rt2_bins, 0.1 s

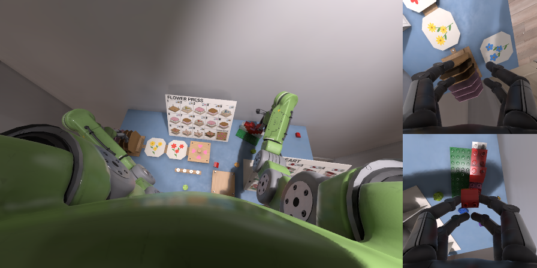R 520 -335 918, -1 0 -100, 94 -34 -1, 27, tips 18 -21 146, 18 22 146, -18 9 142, -18 -8 143. L 291 473 991, -1 0 -100, -89 45 0, 58, tips 19 37 146, 18 -37 147, -18 -37 147, -18 37 146. Base. Camera 93 6 1666, 41 4 -91, 11 -99 0

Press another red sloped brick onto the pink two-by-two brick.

0 129 127 121 129 128 123 231 128 128 128 128 128 128 128 128 128 128 128 128 128 128 128 128 128 128 139 128 128 128 128 128 128 128 128 128 128 128 128 128 128 128
